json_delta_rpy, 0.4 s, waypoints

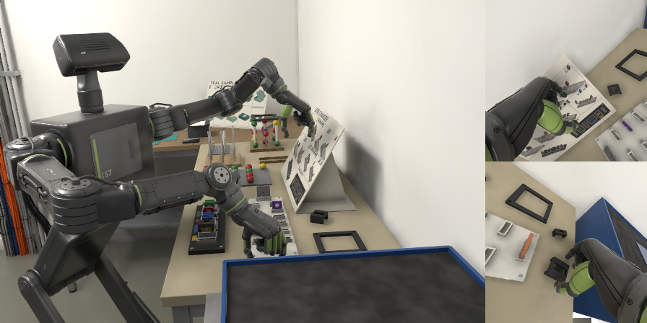R 559 11 47, 0 0 -100, 94 34 0, 37, tips 15 11 124, 15 82 125, 7 44 74, -10 40 66, -21 39 60. L 441 431 239, 0 -1 -100, -91 -41 0, 37, tips 15 -11 124, 15 -82 125, 7 -44 74, -10 -40 66, -22 -39 59. Base. Camera 1033 -755 558, -54 79 -29, 83 55 -6

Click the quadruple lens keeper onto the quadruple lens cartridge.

{"right": {"position": {"x": 3.5, "y": 4.0, "z": -26.7}, "rotation": {"roll": 0.3, "pitch": -0.1, "yaw": 1.7}, "thumb": {"thumb_x": 0.0, "thumb_y": -0.3, "thumb_z": 0.0}, "index": {"index_x": 0.0, "index_y": 0.2, "index_z": 0.0}, "middle": {"middle_x": 0.0, "middle_y": 0.0, "middle_z": -0.7}, "ring": {"ring_x": -0.1, "ring_y": 0.2, "ring_z": -0.1}, "little": {"little_x": 0.3, "little_y": 0.0, "little_z": 0.1}}, "left": {"thumb": {"thumb_x": 0.0, "thumb_y": -0.1, "thumb_z": 0.0}, "middle": {"middle_x": 0.0, "middle_y": 0.0, "middle_z": 0.1}, "ring": {"ring_x": -0.1, "ring_y": -0.1, "ring_z": -0.5}, "little": {"little_x": 0.5, "little_y": 0.0, "little_z": -0.6}}, "base": {"forward": 0.1, "left": 0.1, "turn_left": 0.0}}
